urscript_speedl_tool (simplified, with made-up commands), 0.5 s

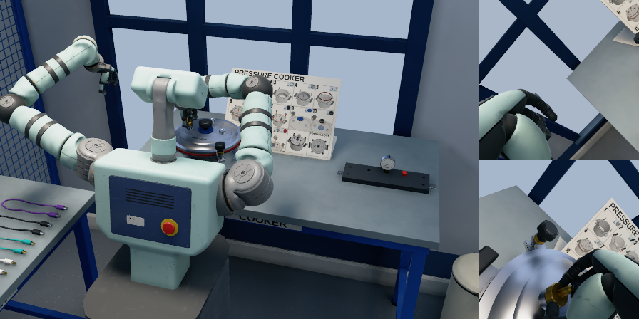R -180 891 1694, -1 100 0, 44 1 90, 11, tips 14 23 90, 14 56 92, 5 37 53. L -453 783 1749, 0 100 -1, -29 -1 -96, 37, tips 13 -5 95, 13 -73 96, 6 -36 62. Base. Camera 1924, -1 52 85, 100 1 0

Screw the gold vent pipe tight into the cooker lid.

right: speedl(in_tool([-0.001, -0.001, 0.000, 0.00, 0.00, 0.45]), a=5)
right: rq_move(205)
right: set_thumb([-0.002, -0.018, 0.004])
right: set_index([-0.002, 0.018, 0.005])
right: set_middle([0.000, 0.000, 0.000])
left: speedl(in_tool([-0.001, 0.000, 0.000, 0.00, 0.00, 0.00]), a=5)
left: rq_move(137)
left: set_thumb([0.000, 0.000, 0.000])
left: set_index([0.000, 0.000, 0.000])
left: set_middle([0.000, 0.000, 0.000])
set_base([0.000, 0.000, 0.000])
